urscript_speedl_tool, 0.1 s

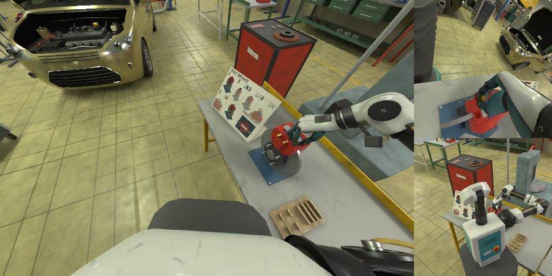R 337 434 287, -1 100 -1, -91 0 42, 4, tips 14 36 124, 24 53 126, 6 57 125, -10 43 56, -22 42 51. Base. Camera 1478, 0 82 58, 100 0 0

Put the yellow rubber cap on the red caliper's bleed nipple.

speedl(in_tool([0.000, 0.000, 0.000, 0.00, 0.00, 0.00]), a=5)
rq_move(249)
set_thumb([-0.001, -0.040, 0.010])
set_index([0.010, 0.029, 0.010])
set_middle([0.000, 0.010, 0.010])
set_ring([0.000, 0.000, 0.000])
set_little([0.000, 0.000, 0.000])
set_base([0.000, 0.000, 0.00])
